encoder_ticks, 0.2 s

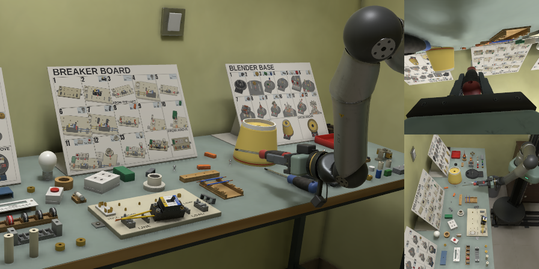R joints -30 67 -28 137 -128 70 34, 467 -169 100, 67 -72 -16, 73 68 3, 32. Torso joints 582. Camera 601 1122 500, 5 -96 -27, -99 -7 9
1706,2811,1729,3612,591,2847,2439,32,582

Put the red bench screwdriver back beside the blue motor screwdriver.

1700,2891,1745,3620,618,2915,2504,0,581
